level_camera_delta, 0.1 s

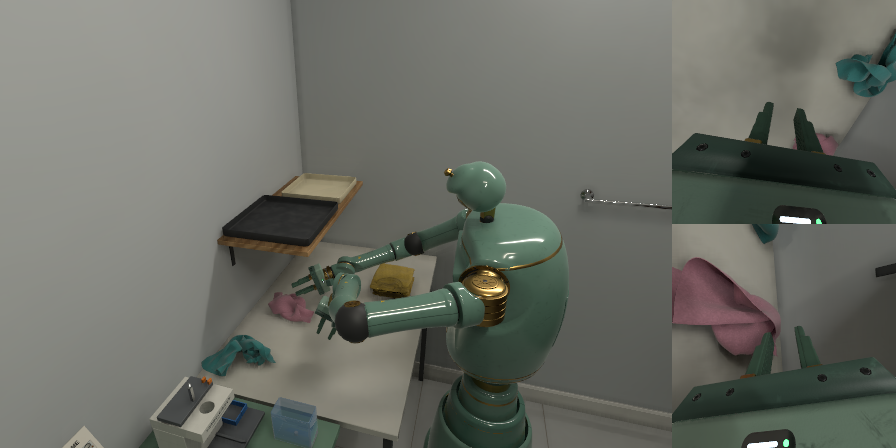R -183 925 1354, -93 30 -20, -30 -95 -3, 30. L -65 905 1071, -36 93 11, -88 -38 28, 30. Base. Camera 1010, -1 43 90, 100 3 0

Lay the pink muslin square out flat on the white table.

R500500499500500500500 L500500500
